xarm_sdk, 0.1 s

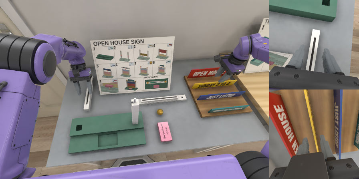R 502 -522 861, 0 0 -100, -100 -1 0, 32. L 502 221 834, -50 1 -86, 1 100 0, 48. Base. Head -6 56. Camera 121 -8 1383, 56 -6 -83, -10 -99 0
right.set_servo_cartesian([502.1, -521.8, 860.9, -180.0, 0.1, -89.7])
right.set_gripper_position(293)
left.set_servo_cartesian([502.0, 220.7, 833.6, 180.0, -30.1, 179.3])
left.set_gripper_position(438)
base.move(0.0, 0.0, 0.0)
head.move(-5.9, 56.0)

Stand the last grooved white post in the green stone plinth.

right.set_servo_cartesian([502.3, -521.9, 854.6, -180.0, 0.1, -89.6])
left.set_servo_cartesian([502.1, 220.6, 827.5, 180.0, -30.1, 179.3])
